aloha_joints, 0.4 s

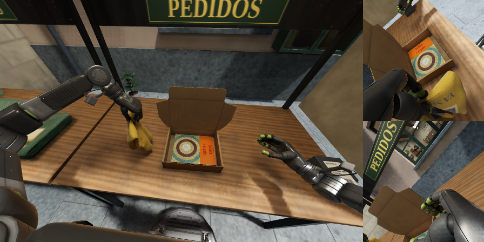R joints 32 86 -75 104 45 44 111, 390 -301 1033, 18 98 0, 98 -18 0, 60, tips 15 9 125, 21 85 126, 4 84 125, -13 85 121, -27 87 109. L joints 77 60 -69 97 105 -82 -49, 435 275 1060, -2 18 -98, -10 98 18, 0, tips 16 -36 125, 22 -51 126, 4 -50 125, -13 -47 122, -27 -49 109. Torso joints 370. Base. Camera 73 9 1464, 69 8 -72, 11 -99 0
[1.349, 1.056, -1.207, 1.692, 1.832, -1.438, -0.853, 0.00, 0.016, -0.036, 0.125, 0.022, -0.051, 0.126, 0.004, -0.050, 0.125, -0.013, -0.047, 0.122, -0.027, -0.049, 0.109, 0.558, 1.504, -1.308, 1.823, 0.786, 0.764, 1.934, 0.63, 0.015, 0.009, 0.125, 0.021, 0.085, 0.126, 0.004, 0.084, 0.125, -0.013, 0.085, 0.121, -0.027, 0.087, 0.109, 0.370, 0.000, 0.000, 0.000]

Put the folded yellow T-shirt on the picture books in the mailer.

[1.353, 1.018, -1.207, 1.661, 1.840, -1.467, -0.910, 0.00, 0.018, -0.061, 0.116, 0.019, -0.037, 0.120, 0.004, -0.045, 0.123, -0.013, -0.047, 0.122, -0.027, -0.049, 0.109, 0.558, 1.504, -1.308, 1.823, 0.786, 0.764, 1.934, 0.63, 0.015, 0.009, 0.125, 0.021, 0.085, 0.126, 0.004, 0.084, 0.125, -0.013, 0.085, 0.121, -0.027, 0.087, 0.109, 0.370, 0.000, 0.000, 0.000]
